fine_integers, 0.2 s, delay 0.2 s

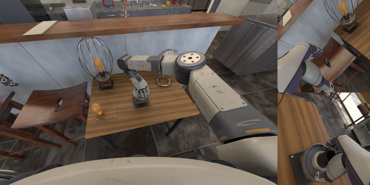R 531 -28 112, 0 1 -100, -60 -80 -1, 64, tips 15 7 124, 21 87 126, 4 86 125, -12 87 122, -28 89 109. L 338 495 336, 0 0 -100, -100 0 0, 96, tips 15 12 123, 21 -106 124, 4 -106 125, -13 -107 122, -28 -104 102. Base. Head -1 51. Camera 126 -1 601, 63 -1 -78, -2 -100 0
53123,-2823,11168,-29717,9946,70,6431,1476,723,12403,2117,8678,12553,428,8628,12529,-1246,8676,12157,-2786,8891,10929,33766,49487,33616,22210,-22213,-6,9600,1500,1197,12309,2112,-10565,12424,397,-10618,12530,-1257,-10691,12154,-2816,-10436,10223,0,0,0,-224,8910

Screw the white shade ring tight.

53236,-2571,11258,-31187,-3497,63,6397,1490,670,12403,2117,8741,12551,342,8660,12523,-1244,8664,12157,-2783,8886,10931,33764,49453,33646,22217,-22215,8,9600,1500,1197,12309,2112,-10564,12424,397,-10618,12530,-1257,-10691,12154,-2816,-10436,10223,-2,18,-1,-222,8909
